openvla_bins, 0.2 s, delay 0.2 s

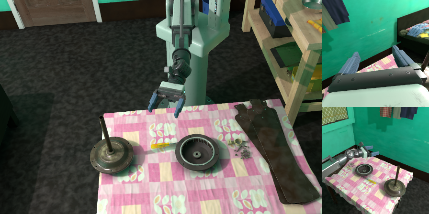R 10 14 1240, -34 77 -53, -93 -20 31, 94. Camera 1252, -5 -68 -74

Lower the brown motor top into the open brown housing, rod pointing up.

104 125 137 118 118 124 255
